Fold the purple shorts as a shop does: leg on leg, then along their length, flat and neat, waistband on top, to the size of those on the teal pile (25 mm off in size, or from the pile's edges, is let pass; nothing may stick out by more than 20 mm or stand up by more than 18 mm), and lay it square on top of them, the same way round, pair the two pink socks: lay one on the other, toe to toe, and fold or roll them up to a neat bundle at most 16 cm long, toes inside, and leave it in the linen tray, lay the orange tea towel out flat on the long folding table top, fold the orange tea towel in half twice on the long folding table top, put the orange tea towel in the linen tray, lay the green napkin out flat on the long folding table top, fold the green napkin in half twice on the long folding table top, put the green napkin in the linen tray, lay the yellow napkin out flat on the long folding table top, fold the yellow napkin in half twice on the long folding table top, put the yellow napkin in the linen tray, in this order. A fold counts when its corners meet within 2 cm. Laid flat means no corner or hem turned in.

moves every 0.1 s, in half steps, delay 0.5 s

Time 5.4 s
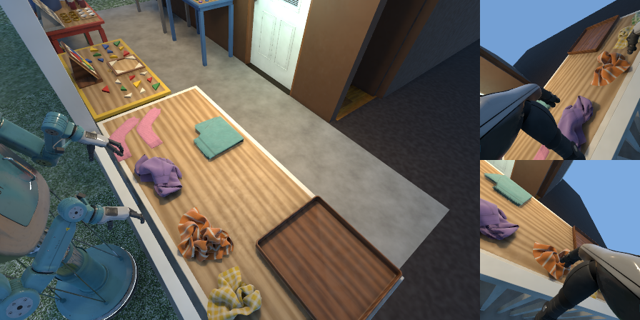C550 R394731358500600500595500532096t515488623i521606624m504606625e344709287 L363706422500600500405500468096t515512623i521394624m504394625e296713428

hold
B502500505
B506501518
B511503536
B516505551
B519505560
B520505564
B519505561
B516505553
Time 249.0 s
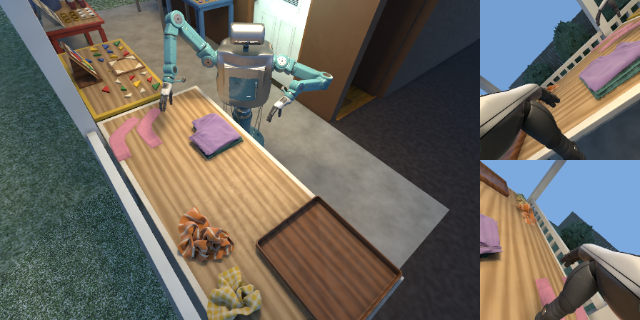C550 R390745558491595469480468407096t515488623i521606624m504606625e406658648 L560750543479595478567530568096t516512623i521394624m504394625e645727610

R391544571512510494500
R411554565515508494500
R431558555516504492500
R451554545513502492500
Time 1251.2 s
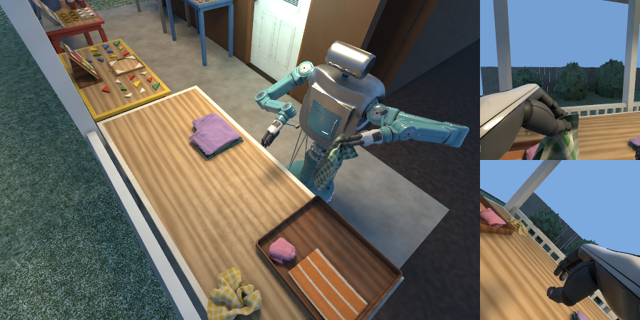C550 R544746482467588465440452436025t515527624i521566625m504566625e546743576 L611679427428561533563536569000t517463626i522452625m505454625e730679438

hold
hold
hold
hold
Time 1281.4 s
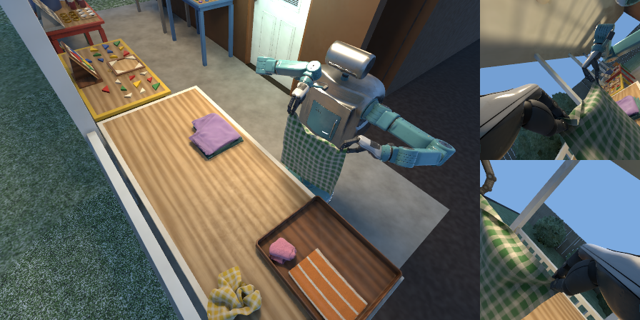C550 R567688481473590466444456430000t515540625i520549625m504548626e538675559 L612688423433570525565572476000t512459624i522453625m504447622e721696428

hold
hold
hold
hold
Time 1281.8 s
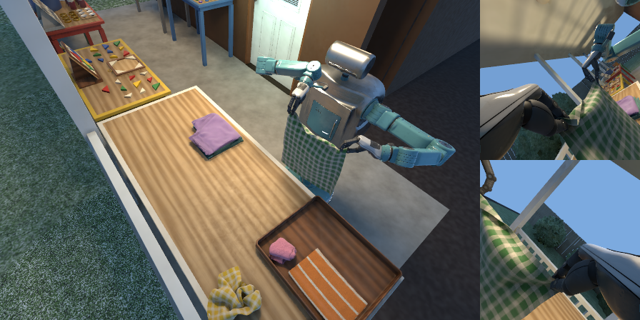C550 R567688481473590466444456430000t515540625i520549625m504548626e538675559 L612688423433570525565572476000t512459624i522453625m504447622e721696428

hold
hold
hold
hold
hold
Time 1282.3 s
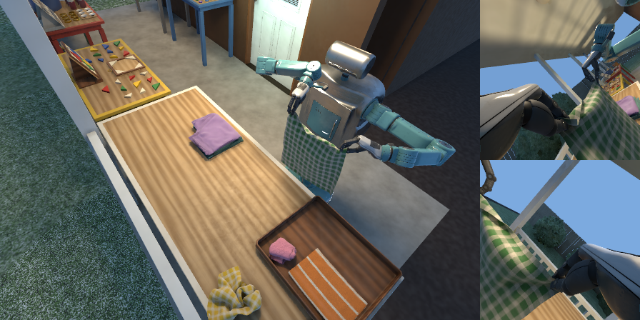C550 R567688481473590466444456430000t515540625i520549625m504548626e538675559 L613688423433570525565572476000t512459624i522453625m504447622e721696428

L501500498
L502502497500498500500
L505502496
L505500496500498500500
L505500496498498499500
L505500496498496499500
L507500498
L508500496500496500500
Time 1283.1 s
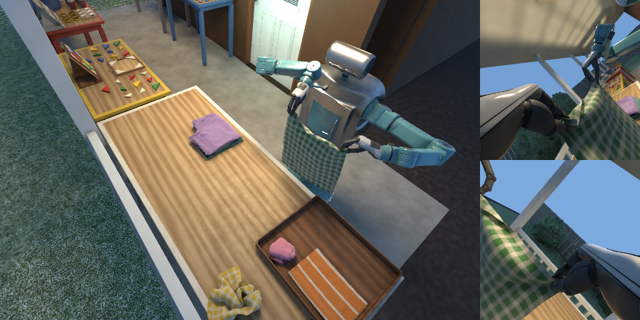C550 R567688481473590466444456430000t515540625i520549625m504548626e538675559 L613688422433569525565572476000t512459624i522453625m504447622e722696429

L506502495e505508504
L505502496e503508502
L503502500502498501500e503506502
Le505502504
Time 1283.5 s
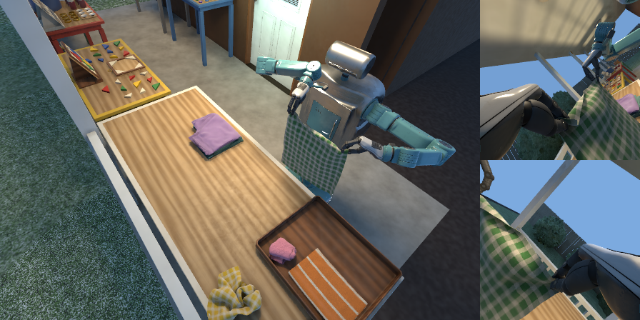C550 R567688481473590466444456430000t515540625i520549625m504548626e538675559 L614688422432570523566571477000t512459624i522453625m504447622e723696429

L500502503e500500503
L498504503e499500502
L495504504e497500500
L494502505502500501500e497500498
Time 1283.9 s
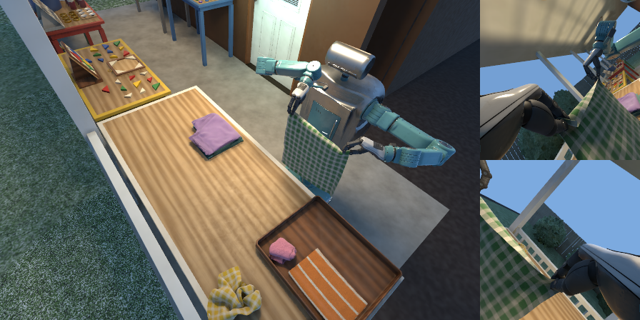C550 R567688481473590466444456430000t515540625i520549625m504548626e538676559 L615689421432570522566571478000t512459624i522453625m504447622e724698430

L491500508502502501500e495498496
L490500510e494496495
L489500512500504500500e494494495
L489500512500504500500e492494494
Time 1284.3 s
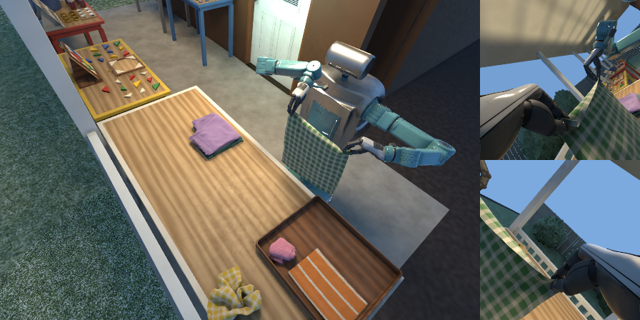C550 R567688481473590466444456430000t515540625i520549625m504548626e538676559 L615689421432569522566572479000t512459624i522453625m504447622e724698430

L490498510500504500500e492494494
L490498510e494494495
L491498508498502499500e466570482
L491500508498502499500
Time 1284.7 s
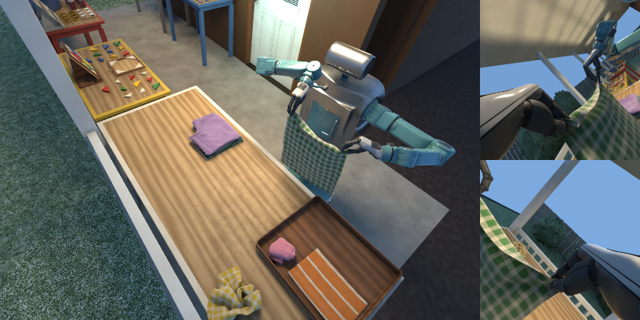C550 R567688481473590466444456430000t515540625i520549625m504548626e538676559 L613689423432569523566572479000t512459624i522453625m504447622e723697429

L488498513
L475498524500510500500
L466498529
hold
